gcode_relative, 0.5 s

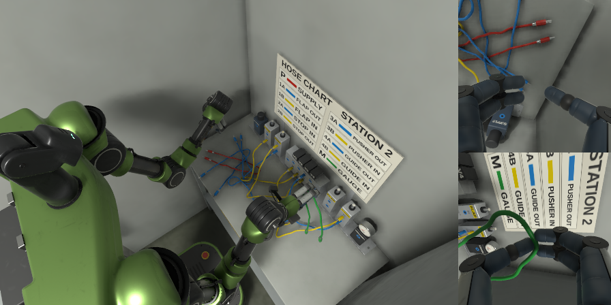R 569 -167 401, 97 0 -26, 26 -2 97, 0, tips 0 -9 130, 12 8 131, -12 8 132. L 515 399 182, 0 0 -100, -26 97 0, 24, tips 0 21 130, 12 -20 131, -12 -20 131. Base. Camera 212 -380 1277, 22 48 -85, 83 -54 -10

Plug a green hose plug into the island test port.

T1 G91 G1 X10.5 Y-50.9 Z-1.5 A-15.2 B2.6 C4.0 S0.0
T2 G91 G1 X0.0 Y-0.3 Z0.1 A0.0 B0.0 C0.0 S23.9
